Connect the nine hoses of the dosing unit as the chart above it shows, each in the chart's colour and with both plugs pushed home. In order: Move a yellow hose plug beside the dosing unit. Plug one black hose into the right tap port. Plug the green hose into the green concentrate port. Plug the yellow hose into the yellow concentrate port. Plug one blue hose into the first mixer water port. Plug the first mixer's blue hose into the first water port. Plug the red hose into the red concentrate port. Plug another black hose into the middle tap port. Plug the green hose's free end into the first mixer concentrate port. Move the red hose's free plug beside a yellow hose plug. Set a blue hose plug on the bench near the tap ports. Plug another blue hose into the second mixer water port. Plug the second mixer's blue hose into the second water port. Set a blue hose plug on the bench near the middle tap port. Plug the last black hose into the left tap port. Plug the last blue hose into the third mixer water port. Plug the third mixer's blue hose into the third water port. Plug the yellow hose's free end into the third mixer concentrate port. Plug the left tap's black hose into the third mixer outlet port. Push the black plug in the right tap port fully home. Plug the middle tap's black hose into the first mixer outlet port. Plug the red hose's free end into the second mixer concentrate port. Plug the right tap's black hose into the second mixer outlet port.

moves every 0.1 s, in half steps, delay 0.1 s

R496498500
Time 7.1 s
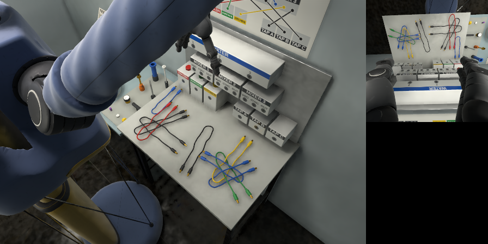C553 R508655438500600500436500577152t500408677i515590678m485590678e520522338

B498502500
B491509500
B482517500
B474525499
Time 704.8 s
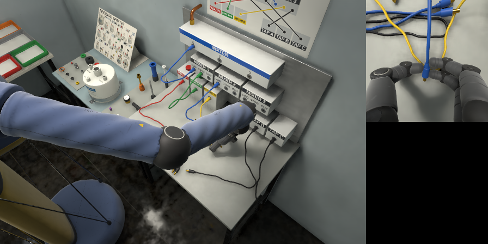C553 R529787431468591527562498578010t500481658i515513660m485515660e482653345

hold
hold
hold
hold
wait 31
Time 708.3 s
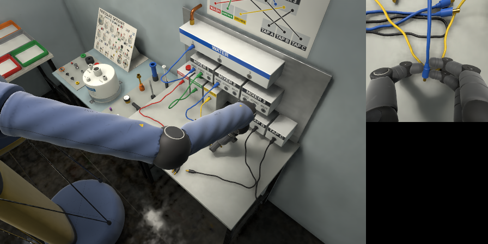C553 R529787431468591527562498578010t500482658i515513660m485515660e482653345

hold
hold
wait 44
R496494500t500506497i500495497m500494497
R496490500t500509496i500493497m500492497
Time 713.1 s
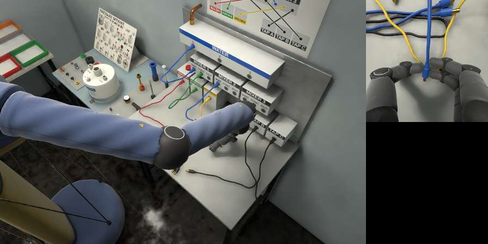C553 R529786431468591527562498578010t500482658i515513660m485515660e482653345

R498486500m500492496
R498484500
R496486502
R496488502t500509496
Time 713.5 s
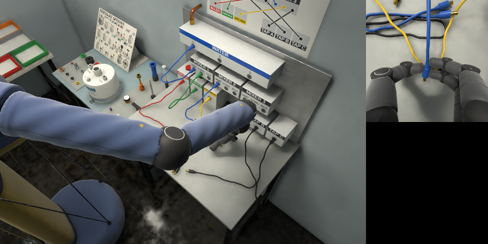C553 R529784431468591528562498578008t500482658i515512660m485514660e482653344

Rm500492496
hold
hold
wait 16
R496486500498498500500
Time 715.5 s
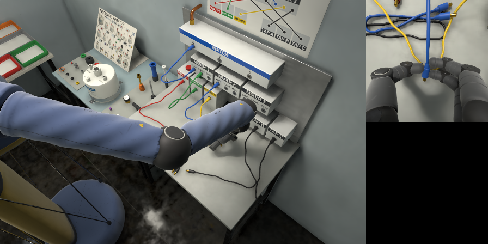C553 R529784431468591527562498578008t500483658i515512660m485514660e482652344

R496476500496494498500
R498464502496490496500
R500454502494488494500
R500442502492482492500e514462520
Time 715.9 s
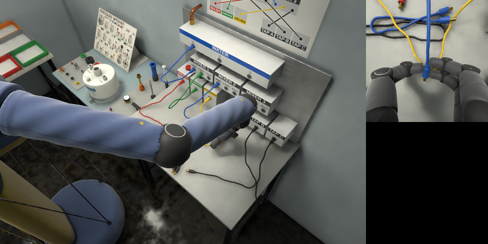C553 R529779431469592524558499581008t500483658i515512660m485514660e483650344

R500436502492478490500
R500432506492474490500
R498432506494472490500
R494434508494472490500
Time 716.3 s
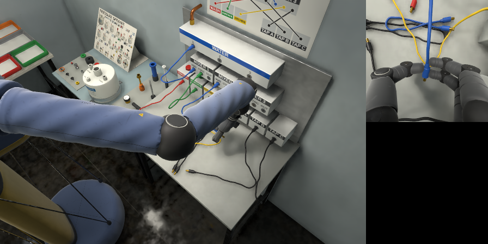C553 R530766432472595514544499590008t500483658i515512660m485514660e486640345

R494438508494472490500e511458526
R496442512496470490500e513450532
R496444512496470490500e511444530
R494444510496472490500
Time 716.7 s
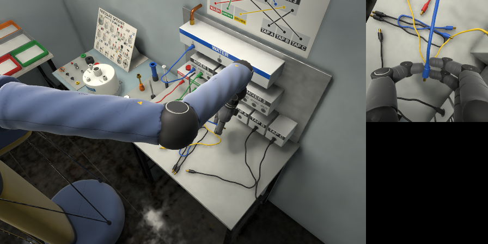C553 R530754433478597506524499597008t500483658i515513660m485514660e488630347

R494442508498472490500e508448516
R492444506498472490500e508444516
R494442508498472490500
R492442510500470490500e502448514
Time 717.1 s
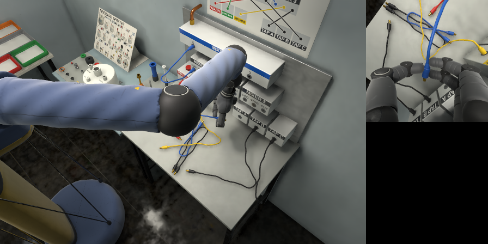C553 R529742435485599501503500600008t500483658i515513660m485514660e489618348

R490446510500470492500e502442512
R492444514500472490500
R490448514500472490500
R490440520502472492500
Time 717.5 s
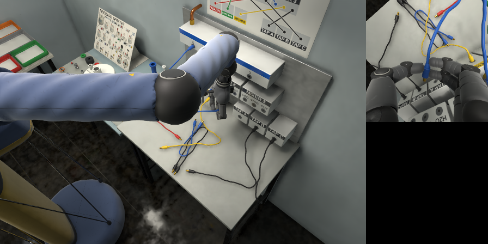C553 R528732437492600498482500598008t500483658i515513660m485514660e490606348

R488444524502470494500e500470508
R487444530502470494500
R485444536502472494500
R483448540502472496500e498472520
